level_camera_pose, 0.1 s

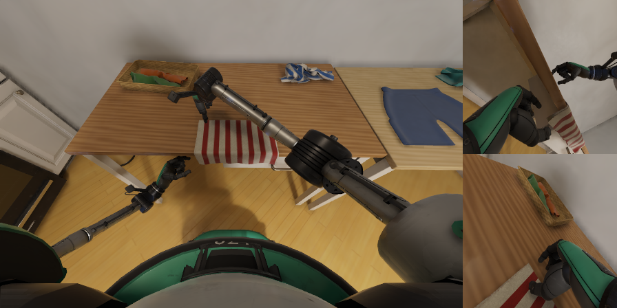R -117 451 473, 2 100 -3, -42 4 91, 27, tips 15 18 124, 15 76 126, 6 43 74, -10 40 66, -22 39 60. L -178 552 295, 96 -20 17, 17 0 -98, 27, tips 15 -18 124, 15 -76 125, 6 -43 74, -10 -40 66, -21 -39 60. Base. Head 0 52. Camera 1307, 0 84 53, 100 0 0
R471613368502600497458504591027t500500500i500500500m500500500r500500500l500500500 L456638324596480517517500402027t500500500i500500500m500500500r500500500l500500500 B500500500 E500500

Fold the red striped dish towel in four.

Rm500500499 Lr500500499
